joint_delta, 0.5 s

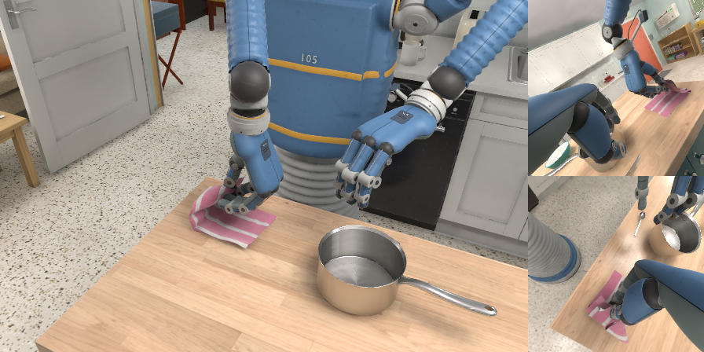R joints 124 -23 17 67 -5 -55 -58, 663 11 87, -1 -64 -77, 0 77 -64, 0, tips 25 65 198, 37 85 201, 7 83 199, -22 81 194. L joints 150 43 -1 135 -29 31 -33, 598 300 140, 34 -16 -93, -84 39 -37, 50, tips 26 -37 198, 37 -113 200, 7 -113 200, -22 -113 194. Torso joints 329. Camera 1427 462 737, -74 -36 -57, -43 90 1

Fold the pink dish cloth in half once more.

R333487673288174316680500t505533487i499476491m501492496 L500499500501501500500500t500500500i500500500m500500500r500500500
